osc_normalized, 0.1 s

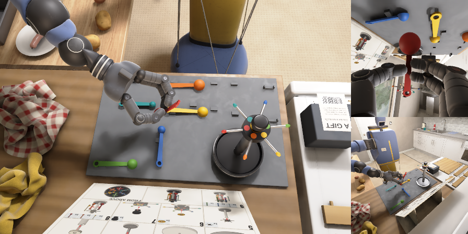R 794 -58 978, 22 85 -47, -97 22 -5, 5, tips 0 -16 159, 15 11 160, -15 12 160. Base. Camera 1039 47 1555, -37 -12 -92, -21 98 -5

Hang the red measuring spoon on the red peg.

[0.080, 0.119, 0.033, 0.132, 0.036, 0.130, 1.00, 0.000, 0.000, 0.000, 0.000, 0.000, 0.000, 0.000, 0.000, 0.000, 0.000, 0.000, 0.000]
